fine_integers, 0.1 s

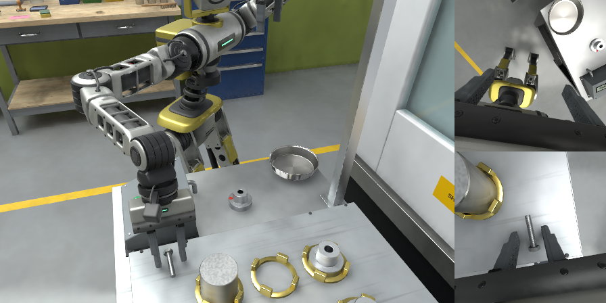R 365 -688 132, 25 -24 -94, -69 -72 0, 36. L 275 -48 396, 0 0 -100, 0 -100 0, 110. Camera 659 -1003 677, -39 71 -58, 88 48 0
36547,-68795,13240,27564,-11048,4854,3605,27530,-4821,39632,31399,19,-2,11000

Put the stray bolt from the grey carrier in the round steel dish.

36629,-68814,12946,27549,-11057,4863,3605,27532,-4807,39634,31399,21,-3,11000
